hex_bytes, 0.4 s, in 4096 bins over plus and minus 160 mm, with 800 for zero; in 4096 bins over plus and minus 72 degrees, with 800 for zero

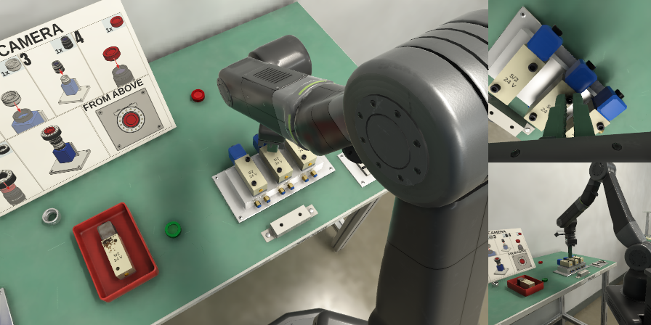R 54 686 412, 0 100 -1, 19 1 98, 8. Base. Camera 1594, -1 88 47, 100 1 0

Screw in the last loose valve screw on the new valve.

7FA800801804801DAAFFF800800800
